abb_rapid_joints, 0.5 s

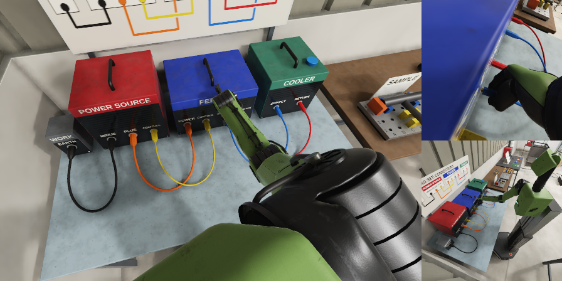R joints 21 21 65 -81 111, 535 -396 65, 34 23 -91, -34 -87 -35, 2, tips 11 40 122, 24 60 125, 8 53 124, -10 43 55. Torso joints 909. Base. Head -33 58. Camera 110 -38 800, 44 -29 -85, -55 -84 0
MoveAbsJ [21.0,20.8,65.2,-80.7,111.3], vmax, fine, tool0;
g_MoveTo 1.9;
Set_thumb [11.4,39.8,121.6];
Set_index [23.5,60.0,125.1];
Set_middle [8.3,53.4,124.0];
Set_ring [-10.1,42.8,55.3];
Set_torso [909.1];
Set_base [0.0,0.0,0.0];
Set_head [-33.0,58.0];

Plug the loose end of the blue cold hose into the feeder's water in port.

MoveAbsJ [21.0,21.0,65.7,-81.1,111.2], vmax, fine, tool0;
g_MoveTo 34.6;
Set_thumb [14.9,21.1,123.9];
Set_index [23.3,72.9,125.2];
Set_middle [7.6,73.2,123.8];
Set_ring [-10.1,41.8,60.3];
